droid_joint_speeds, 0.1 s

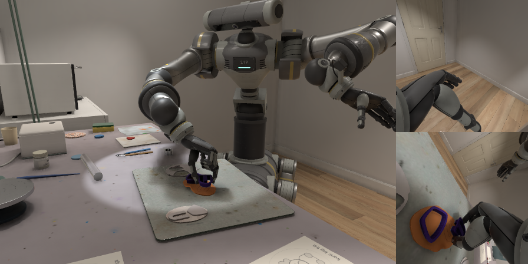R joints 106 16 -83 49 117 -55 -104, 821 -1 35, 42 18 -89, -36 93 2, 15, tips 13 20 104, 13 57 105, 6 38 53, -9 36 48, -19 35 43. L joints 145 55 -128 109 -131 99 3, 707 396 176, 64 27 -72, 38 -93 -1, 81, tips 13 10 103, 18 -89 104, 3 -90 105, -11 -90 102, -24 -88 86. Torso joints 123. Camera 1479 191 325, -92 -30 -24, -30 95 0

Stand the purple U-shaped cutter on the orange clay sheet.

[-0.09, 0.03, 0.03, 0.05, -0.04, 0.13, -0.09, 1.00, 0.000, 0.000, 0.000, 0.000, 0.000, 0.000, 0.000, 0.000, 0.000, 0.000, 0.000, 0.000, 0.000, 0.000, 0.000, 0.00, 0.00, 0.00, 0.00, 0.00, -0.01, 0.00, 0.00, 0.000, 0.000, 0.000, 0.000, 0.000, 0.000, 0.000, 0.000, 0.000, 0.000, 0.000, 0.000, 0.000, 0.000, 0.000, 0.000]
